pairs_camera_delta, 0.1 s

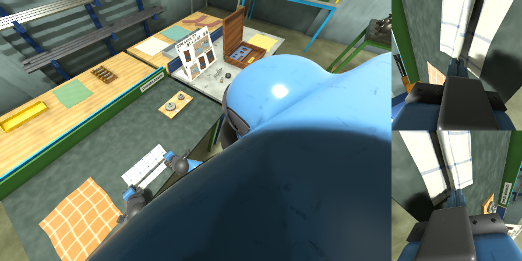R -177 152 793, -52 -6 86, -52 -77 -37, 3. L -345 312 705, -52 -6 85, 52 77 37, 7. Base. Camera 805, 0 -50 -87

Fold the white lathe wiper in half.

R: position x=+3 y=+7 z=+7 rotation rx=-0.1 ry=-0.1 rz=+0.0 grip=+3 | L: position x=+3 y=+7 z=+6 rotation rx=+0.0 ry=+0.1 rz=+0.0 grip=-2 | base forward=+0 left=+0 turn_left=+0.0
